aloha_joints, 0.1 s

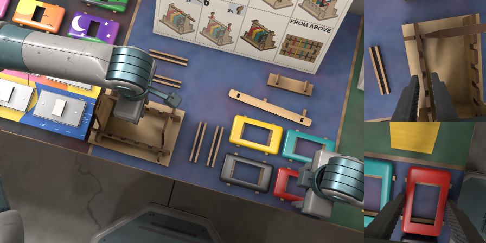R joints 96 57 -101 141 -93 84 -6, 400 -254 15, 0 0 -100, -100 0 0, 70. L joints 90 40 -86 126 92 -93 -5, 477 156 49, 0 0 -100, -100 2 0, 22. Torso joints 575. Base. Camera 269 17 1001, 21 4 -98, 27 -96 2
[1.568, 0.698, -1.509, 2.203, 1.600, -1.622, -0.087, 0.17, 1.679, 0.999, -1.760, 2.465, -1.616, 1.464, -0.106, 0.54, 0.575, 0.000, 0.000, 0.000]

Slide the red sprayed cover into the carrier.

[1.567, 0.698, -1.510, 2.204, 1.600, -1.622, -0.087, 0.19, 1.679, 0.999, -1.760, 2.466, -1.614, 1.464, -0.105, 0.47, 0.575, 0.000, 0.000, 0.000]
